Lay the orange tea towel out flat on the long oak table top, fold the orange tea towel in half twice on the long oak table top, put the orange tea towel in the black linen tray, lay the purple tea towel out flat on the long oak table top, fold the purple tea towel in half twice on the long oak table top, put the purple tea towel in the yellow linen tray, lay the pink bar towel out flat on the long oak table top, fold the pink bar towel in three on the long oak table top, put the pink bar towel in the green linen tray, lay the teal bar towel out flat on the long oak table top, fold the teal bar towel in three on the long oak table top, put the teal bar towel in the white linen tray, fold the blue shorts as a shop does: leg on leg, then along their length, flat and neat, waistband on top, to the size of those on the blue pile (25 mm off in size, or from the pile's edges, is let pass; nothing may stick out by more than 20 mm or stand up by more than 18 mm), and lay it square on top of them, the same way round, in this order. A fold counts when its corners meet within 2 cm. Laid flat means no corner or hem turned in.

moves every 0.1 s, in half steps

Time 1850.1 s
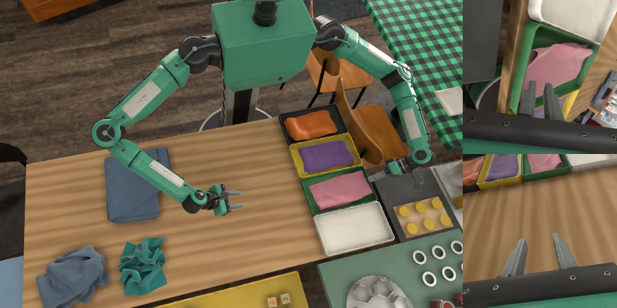C566 R521804332579558519524500403040e406741372 L658812355432572483432430476013e686767457

L512482505501500494500
L510482503501500494500
L506488503
hold
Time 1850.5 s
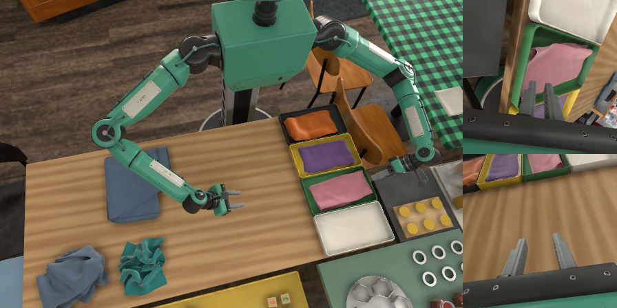C566 R521804332579558519524500403040e406741372 L661809355435574484430433476013e687765457

hold
hold
L481478504503502488500
L463458504504506476500
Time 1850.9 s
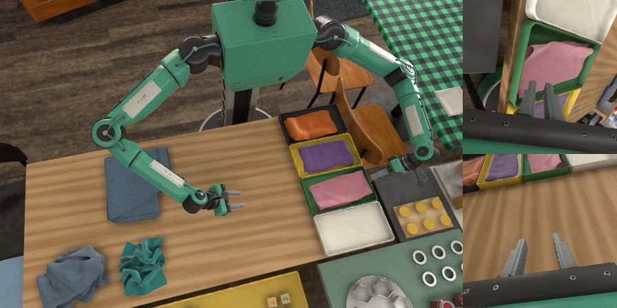C566 R521804332579558519524500403040e406741372 L658806355439578486426437476013e688764457

L455448504503506472500
L454446501503506472500
L456448502503506472500
L456448502503504472500
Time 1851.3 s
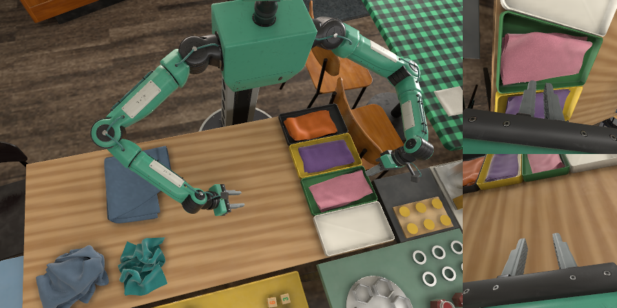C566 R521804332579558519524500403040e406741372 L649795356456589490413455478013e689759453

L451452503505502470500
L446454501507502471500
L444456498507500471500
L444456498507500471500
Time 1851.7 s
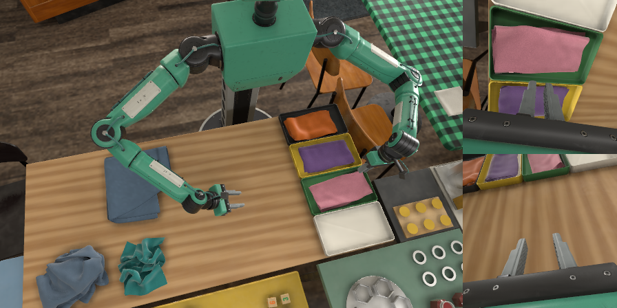C566 R521804332579558519524500403040e406741372 L638786355477597494406476477013e688757442

L442454498509500471500e480482418
L444456498509500471500e482466418
L466472499504500482500e489472447
L488490501501500494500e496488481
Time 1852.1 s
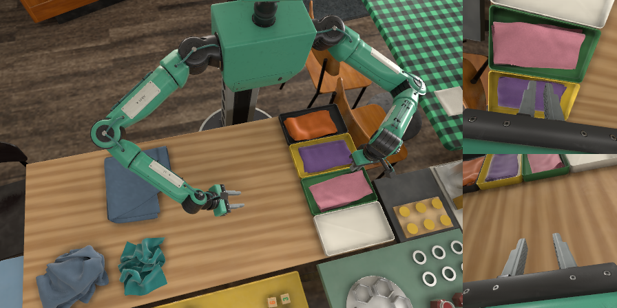C566 R521804331579558519524500403040e406741372 L628779354494600498403493476013e684752428

hold
hold
L502500502
hold
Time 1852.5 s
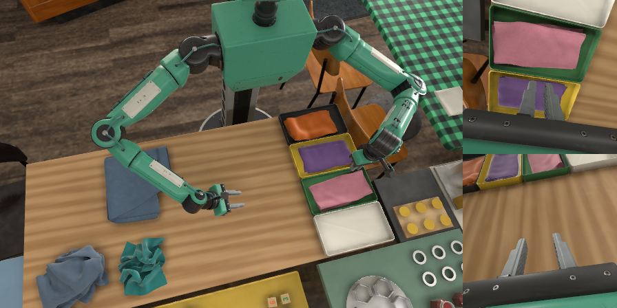C566 R521804332579558519524500403040e406741372 L629779355494600498403493477013e684752428

hold
hold
L502500502
hold
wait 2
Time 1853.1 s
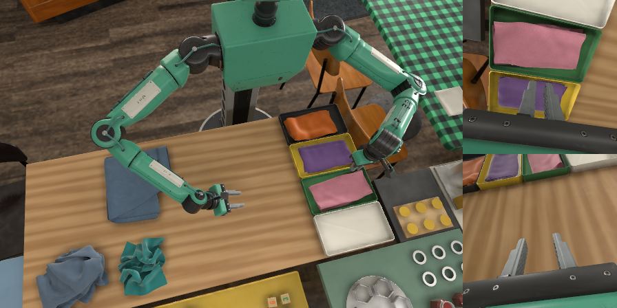C566 R521804332579558519524500403040e406741372 L629779355493600498403493477013e684752428

B499498500
B497490500
B494479500
B492468501
